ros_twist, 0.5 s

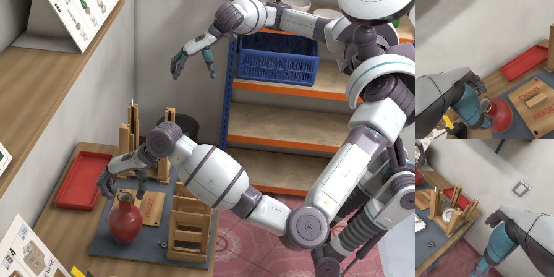R 651 -193 305, 1 0 -100, 98 18 1, 119, tips 21 -14 152, 30 130 154, 6 130 155. L 818 390 200, 0 0 -100, -100 6 0, 65, tips 21 -15 153, 30 -100 154, 6 -101 154. Base. Camera 603 1638 1259, -1 -83 -56, -100 -4 7

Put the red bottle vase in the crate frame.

right_twist: {linear: {x: 0.000, y: 0.000, z: 0.000}, angular: {x: 0.00, y: 0.00, z: 0.00}}
right_gripper: {position: 0.119}
right_thumb: {thumb_x: 0.000, thumb_y: 0.000, thumb_z: 0.000}
right_index: {index_x: 0.000, index_y: 0.000, index_z: 0.000}
right_middle: {middle_x: 0.000, middle_y: 0.000, middle_z: 0.000}
left_twist: {linear: {x: -0.004, y: 0.000, z: -0.053}, angular: {x: 0.00, y: 0.00, z: 0.00}}
left_gripper: {position: 0.058}
left_thumb: {thumb_x: 0.000, thumb_y: -0.011, thumb_z: -0.001}
left_index: {index_x: 0.001, index_y: 0.009, index_z: 0.000}
left_middle: {middle_x: 0.000, middle_y: 0.007, middle_z: 0.001}
cmd_vel: {linear: {x: 0.000, y: 0.000}, angular: {z: 0.000}}
